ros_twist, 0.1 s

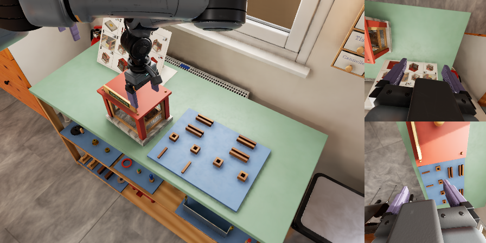R 281 -259 319, 0 0 -100, 99 -12 0, 89. L 394 239 319, -1 0 -100, 12 99 0, 93. Base. Camera -177 -714 978, 52 34 -79, 55 -84 0

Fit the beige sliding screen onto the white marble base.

right_twist: {linear: {x: -0.023, y: -0.149, z: 0.011}, angular: {x: 0.00, y: 0.00, z: 0.00}}
right_gripper: {position: 0.092}
left_twist: {linear: {x: 0.000, y: 0.000, z: 0.000}, angular: {x: 0.00, y: 0.00, z: 0.00}}
left_gripper: {position: 0.093}
cmd_vel: {linear: {x: 0.000, y: 0.000}, angular: {z: 0.00}}
